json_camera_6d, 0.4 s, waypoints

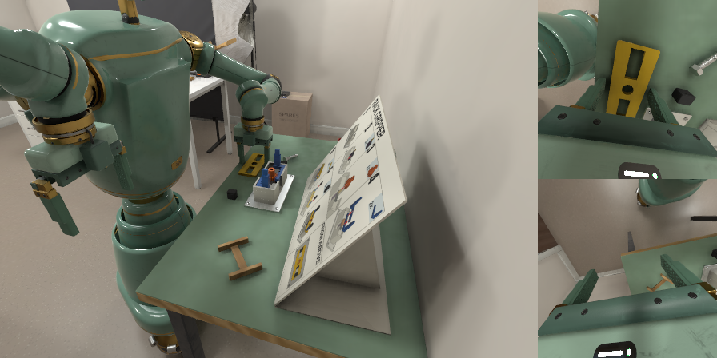R -278 40 457, 0 84 55, 29 -52 80, 110. L -47 -55 891, 1 84 54, 96 16 -25, 74. Base. Camera 1254, -1 -84 -55
{"right": {"position": [-0.278, 0.040, 0.457], "rotation": [-0.957, -0.155, 0.246, 0.290, -0.524, 0.801], "gripper": 0.110}, "left": {"position": [-0.047, -0.055, 0.891], "rotation": [0.296, -0.522, 0.800, 0.955, 0.157, -0.251], "gripper": 0.074}, "base": [0.000, 0.000, 0.000]}

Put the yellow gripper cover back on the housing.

{"right": {"position": [-0.278, 0.040, 0.457], "rotation": [-0.957, -0.155, 0.246, 0.291, -0.524, 0.801], "gripper": 0.110}, "left": {"position": [-0.046, -0.054, 0.892], "rotation": [0.296, -0.522, 0.800, 0.955, 0.157, -0.251], "gripper": 0.074}, "base": [0.000, 0.000, -0.001]}
